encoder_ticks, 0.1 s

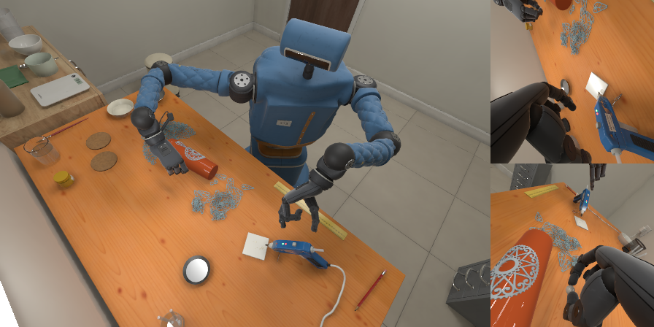R joints 87 102 -61 107 119 -66 -40, 470 -486 70, 0 0 -100, 74 67 0, 3, tips 17 33 107, 25 58 109, 6 45 64, -14 42 56. L joints 111 0 -64 66 68 -71 -59, 721 -96 171, 74 6 -67, 19 94 29, 46, tips 17 -4 123, 27 -88 125, 6 -44 74, -13 -40 66. Torso joints 125. Camera 958 -276 789, -59 5 -81, 1 100 5
3033,3214,1352,3269,3406,1299,1595,3,17,33,107,25,58,109,6,45,64,-14,42,56,3305,2045,1314,2798,2821,1246,1376,46,17,-4,123,27,-88,125,6,-44,74,-13,-40,66,125

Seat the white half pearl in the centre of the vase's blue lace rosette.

3069,3231,1343,3294,3409,1279,1614,0,18,40,104,25,51,106,6,45,64,-13,42,56,3306,2045,1315,2798,2821,1245,1376,46,17,-3,123,28,-88,125,6,-44,74,-13,-40,66,125
